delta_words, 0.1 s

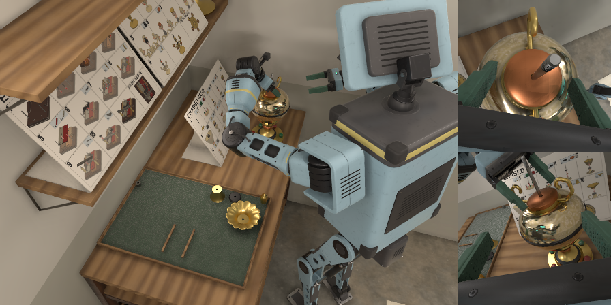R 323 949 1243, -97 25 4, 9 20 98, 110. L 160 983 1257, 48 80 36, 60 0 -80, 88. Base. Camera 1274, -1 74 67, 100 1 0

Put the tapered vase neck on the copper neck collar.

R right 0 L left 14 up 28 near 10 tipaway 0 B500500500
